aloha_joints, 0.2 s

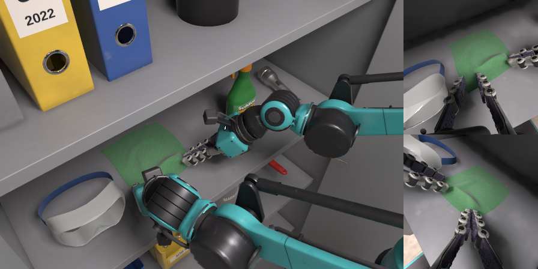R joints -22 -1 116 17 48 -24, 530 85 1129, 54 46 -71, 64 -77 -1, 2. L joints 13 -12 113 25 51 -35, 526 208 1133, 69 -17 -71, -24 -97 1, 28. Torso joints 152. Camera 99 406 1773, 53 -44 -72, -64 -77 0
[0.227, -0.207, 1.978, 0.429, 0.889, -0.619, 0.24, -0.385, -0.017, 2.019, 0.300, 0.832, -0.423, 0.02, 0.152]

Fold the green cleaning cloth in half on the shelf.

[0.224, -0.200, 2.000, 0.428, 0.888, -0.616, 0.24, -0.385, -0.017, 2.019, 0.300, 0.833, -0.423, 0.03, 0.152]
